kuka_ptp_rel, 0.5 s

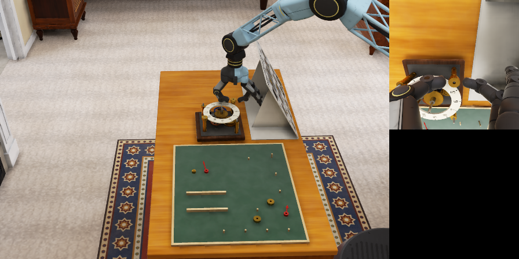R joints 7 57 -20 80 23 48 134, 798 -260 89, 0 0 -100, -98 -21 0, 33, tips 0 -29 157, 30 115 165, 0 28 160, -30 116 164. Torso joints 605. Camera 600 1388 1205, 17 -78 -61, -98 -21 -1

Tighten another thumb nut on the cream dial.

PTP_REL {A1 6.93, A2 -1.43, A3 11.29, A4 -0.19, A5 -12.64, A6 -1.36, A7 -42.88}
GRIP(32.7)
SET_index({index_x 0.0, index_y 3.4, index_z -3.1})
SET_ring({ring_x 0.0, ring_y 6.4, ring_z -5.0})
